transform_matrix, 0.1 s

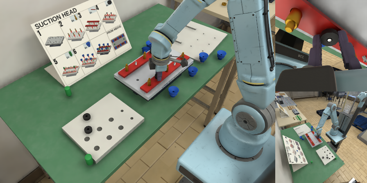R 435 9 105, 0 0 -100, 76 -65 0, 27. Base. Camera 31 583 769, 46 -50 -73, -74 -67 0
matrix: 0.648 0.761 0.003 0.435 0.761 -0.648 -0.004 0.009 -0.001 0.005 -1.000 0.105; gripper: 0.027
base: 0.000 0.000 0.000

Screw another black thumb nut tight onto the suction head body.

matrix: 0.922 0.387 0.003 0.441 0.387 -0.922 0.000 0.013 0.003 0.001 -1.000 0.104; gripper: 0.000
